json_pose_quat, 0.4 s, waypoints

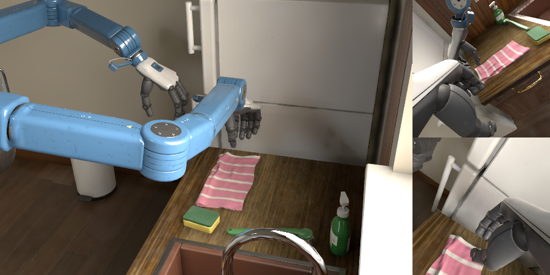R 861 -153 95, 0 1 -100, 71 70 1, 34, tips 21 39 177, 30 94 178, 6 94 178, -18 95 173, -39 98 155. L 671 17 169, 0 0 -100, -70 71 0, 80, tips 21 -16 177, 30 -117 178, 5 -117 178, -18 -118 173, -39 -121 155. Camera 105 -1440 1001, 38 77 -52, 88 -47 -4
{"right": {"position": [0.861, -0.153, 0.095], "rotation": [0.001, -0.386, -0.923, -0.005], "gripper": 0.034, "thumb": [0.021, 0.039, 0.177], "index": [0.030, 0.094, 0.178], "middle": [0.006, 0.094, 0.178], "ring": [-0.018, 0.095, 0.173], "little": [-0.039, 0.098, 0.155]}, "left": {"position": [0.671, 0.017, 0.169], "rotation": [0.001, -0.378, 0.926, -0.001], "gripper": 0.080, "thumb": [0.021, -0.016, 0.177], "index": [0.030, -0.117, 0.178], "middle": [0.005, -0.117, 0.178], "ring": [-0.018, -0.118, 0.173], "little": [-0.039, -0.121, 0.155]}}

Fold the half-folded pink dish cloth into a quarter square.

{"right": {"position": [0.867, -0.150, 0.023], "rotation": [0.000, -0.385, -0.923, 0.005], "thumb": [0.021, 0.040, 0.177], "ring": [-0.018, 0.094, 0.173]}, "left": {"little": [-0.039, -0.120, 0.155]}}
